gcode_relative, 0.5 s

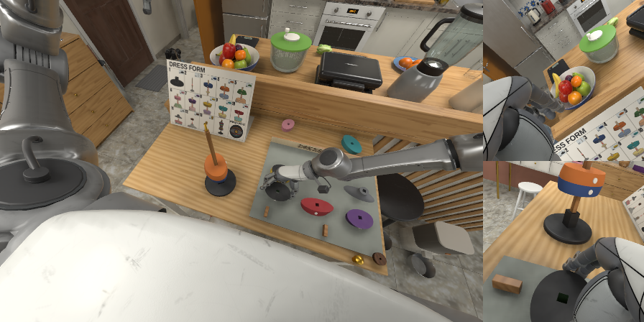R 377 -47 45, -33 5 -94, 15 99 0, 87, tips 11 5 133, 26 116 134, 6 100 136, -11 44 71. L 570 362 524, 0 0 -100, -100 0 0, 104, tips 9 10 133, 25 -112 135, 7 -113 135, -11 -113 131. Base. Camera 121 22 655, 49 16 -86, 31 -95 0

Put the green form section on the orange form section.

T1 G91 G1 X0.3 Y0.6 Z12.9 A0.0 B0.0 C0.0 S74.7
T1 M100 (index) 0.4 4.8 -3.1
T1 M100 (middle) 0.6 0.3 -1.6
